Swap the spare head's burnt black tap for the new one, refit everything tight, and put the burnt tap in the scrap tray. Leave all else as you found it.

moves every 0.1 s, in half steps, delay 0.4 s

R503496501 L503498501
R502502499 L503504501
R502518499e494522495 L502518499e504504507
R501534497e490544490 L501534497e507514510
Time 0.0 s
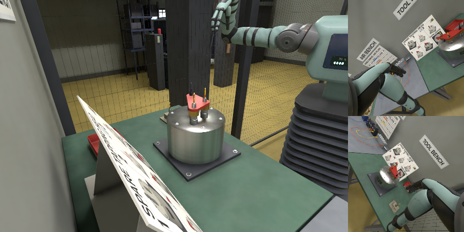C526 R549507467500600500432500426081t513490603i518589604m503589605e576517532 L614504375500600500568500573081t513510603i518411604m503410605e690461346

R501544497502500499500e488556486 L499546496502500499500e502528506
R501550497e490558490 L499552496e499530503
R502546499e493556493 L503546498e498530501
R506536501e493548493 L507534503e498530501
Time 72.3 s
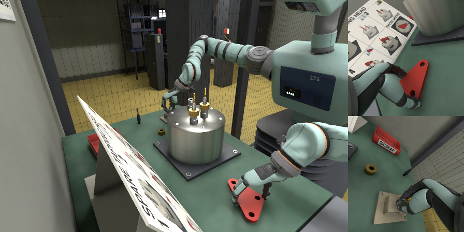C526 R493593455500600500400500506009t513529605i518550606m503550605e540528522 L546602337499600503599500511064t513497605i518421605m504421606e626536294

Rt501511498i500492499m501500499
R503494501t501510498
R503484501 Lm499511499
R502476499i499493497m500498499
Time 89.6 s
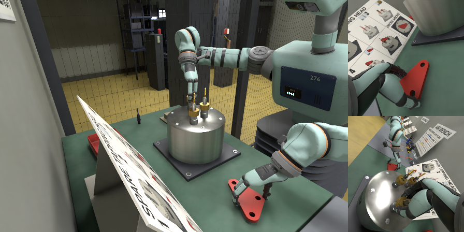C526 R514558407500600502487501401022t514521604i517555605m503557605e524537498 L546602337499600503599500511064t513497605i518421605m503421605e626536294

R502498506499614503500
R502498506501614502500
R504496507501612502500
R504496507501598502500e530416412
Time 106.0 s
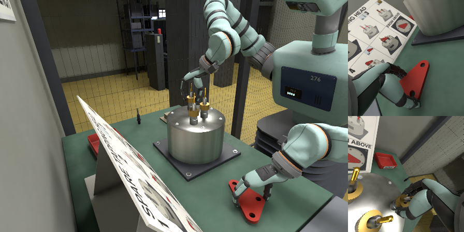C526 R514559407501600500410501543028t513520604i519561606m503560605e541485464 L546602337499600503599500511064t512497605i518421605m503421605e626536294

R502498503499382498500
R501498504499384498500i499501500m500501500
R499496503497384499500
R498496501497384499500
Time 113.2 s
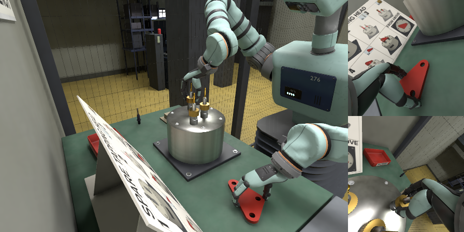C526 R513559407501600500421501561027t513520604i518560606m503559606e543485459 L546602337499600503599500511064t513497605i518421605m504421606e626536294

R502498503498384501500m500502500
R502498503499382498500
R499496503499384498500
R499496503497384499500
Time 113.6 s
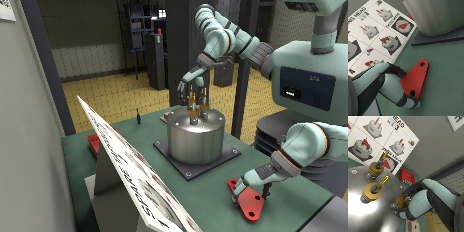C526 R513560407501600501403501477034t513516604i518563606m503563606e534495482 L546602337499600503599500511064t513497605i518421605m504421606e626536294

R498498501496384498500
R499498498498384497500
R502496499499382498500
R503496498499382498500t500501500m500499499e463534428
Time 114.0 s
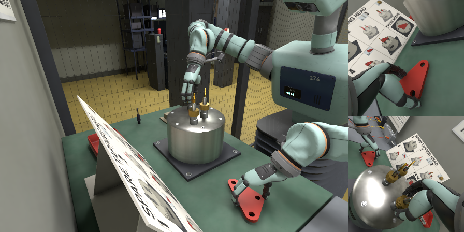C526 R514560408499600502457502410036t513515604i518564605m503564606e532509500 L546602337499600503599500511064t513497605i518421605m504421606e626536294

R505496497499400496500t500505500i500496500m500494499e466536421
R507496496499424496500m500495500e466574424
R504498499501454497500t500505500i500496500m500496500e475580445
Rt500499500i500496500m500496500
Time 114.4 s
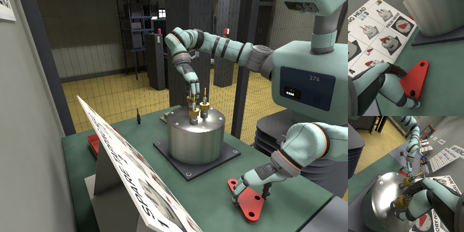C526 R513560408498600501544502410036t513515604i518564605m503564606e527519498 L546602337499600503599500511064t513497605i518421605m504421606e626536294

Ri500496500m500495500
Rm501500500
R503498501500530500500t500505500i500499500m500500499
R501498502500580500500t500512498i500496499m500498499
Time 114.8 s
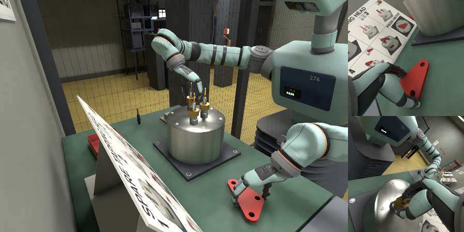C526 R513559407500600499581500441028t513519605i518560605m503559605e521531485 L546602337499600503599500511064t513497605i518421605m504421606e626536294

R501498504500608500500t501518496i499493498m500496499
R502496503500616500500i499491498m500495499
R503496501500618500500t502515496i499489497m500493498
R503496501498616501500
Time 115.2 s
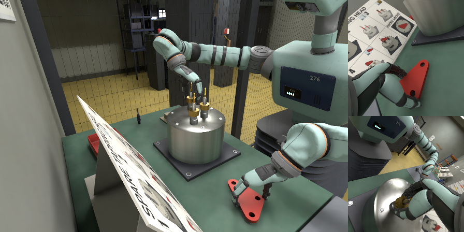C526 R513560407500600501568501427027t513518605i518558605m503557605e521532486 L546602337499600503599500511064t513497605i518421605m504421606e626536294

R503496501498616501500
R504496502500616500500m501493498
R504496502500618500500
R503496501498618501500
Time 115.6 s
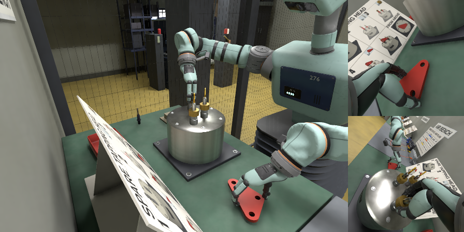C526 R513560407500600502487502401023t512522604i518558605m503557605e526526501 L546602337499600503599500511064t513497605i518421605m504421606e626536294

R504496502501618502500
R504496502503618501500
R503496501504618502500
R504498502504618502500t502513497e545412380
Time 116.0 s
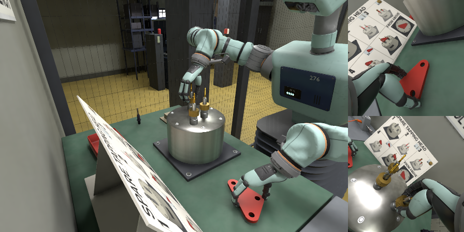C526 R513560407502600501415502448023t512522604i518558605m503557605e527516497 L546602337500600503599500511064t513497605i518421605m504421606e626536294

R504498502504602502500t501506499i499495499m500497499e570404385
R504496502503576501500t499500500i500501500m500501500e576418402
R502494503501516502500t499499500e544458461
R502496503499442503500t499498500i500501500m500502500
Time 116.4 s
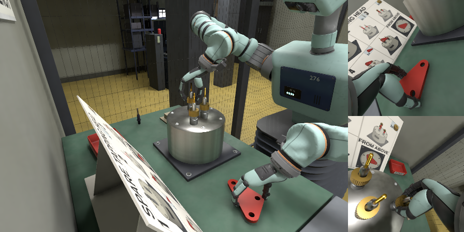C526 R513560407502600500406502534023t513522604i518558605m503557605e529501476 L546602337499600503599500511064t513497605i518421605m504421606e626536294

R501498504498398501500t500498500i500501500m500502500
R501496504499388498500t500497500i500502500m500503500
R501496502499388498500t500496500i500503500m500503500
R501498502498386501500
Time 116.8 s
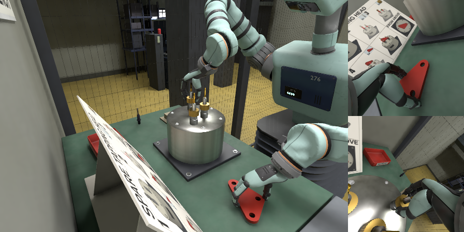C526 R513560407501600501421500561027t513520604i518561605m503559605e542485459 L546602337499600503599500511064t513497605i518421605m504421606e626536294

R501498502498386501500i500501500m500502500
R502498503499386498500
R501498504499386498500t500499500
R499496503497388499500
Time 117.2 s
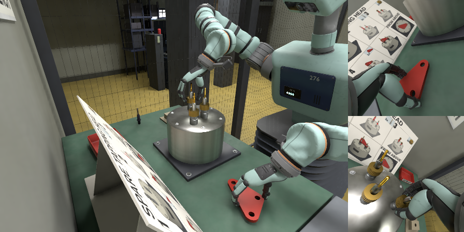C526 R513560407501600501402501480033t513517604i518563605m503562605e534495481 L546602337499600503599500511064t513497605i518421605m504421606e626536294

R498496501496388498500m501500500
R499498498498386497500
R501498497498386497500e467540455
R502498499501386497500m500499500
